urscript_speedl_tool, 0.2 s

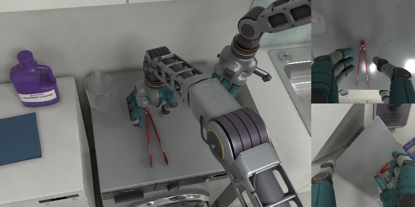R 344 972 697, 0 100 0, -55 0 -84, 202, tips 0 -119 232, 37 116 235, 0 116 235, -37 116 235. L 78 1140 684, 0 100 0, 98 0 21, 70, tips 0 51 232, 37 -48 235, 0 -48 235, -37 -48 235. Camera 1212, 7 84 54, 100 -9 0

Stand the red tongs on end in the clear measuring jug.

speedl(in_tool([0.000, 0.000, 0.000, 0.00, 0.00, 0.00]), a=5) # right
rq_move(0) # right
set_thumb([0.000, 0.000, 0.000]) # right
set_index([0.000, 0.000, 0.000]) # right
set_middle([0.000, 0.000, 0.000]) # right
set_ring([0.000, 0.000, 0.000]) # right
speedl(in_tool([0.002, 0.000, 0.029, 0.00, 0.00, 0.00]), a=5) # left
rq_move(180) # left
set_thumb([0.000, -0.031, -0.001]) # left
set_index([0.000, 0.026, 0.000]) # left
set_middle([0.000, 0.026, 0.000]) # left
set_ring([0.000, 0.026, 0.000]) # left
